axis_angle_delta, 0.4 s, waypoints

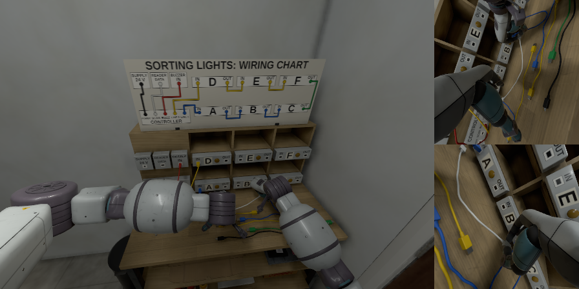R 772 -242 53, 30 -37 -88, 86 50 8, 4, tips 24 39 133, 27 73 135, 9 55 84. L 611 14 112, 20 43 -88, -91 42 0, 85, tips 21 14 152, 21 -129 153, 9 -54 93. Base. Head 0 29. Camera 156 0 695, 88 0 -48, 0 -100 0

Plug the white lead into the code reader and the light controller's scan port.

right position: 0.0 0.0 0.2; gripper: 0.1; thumb: 0.0 0.2 0.0; index: 0.0 -0.1 0.0; middle: 0.0 0.0 0.0
left position: 0.0 0.0 0.0; gripper: 8.5; thumb: 0.0 0.0 0.0; index: 0.0 0.0 0.0; middle: 0.0 0.0 -0.1
base: 0.0 0.0 0.0
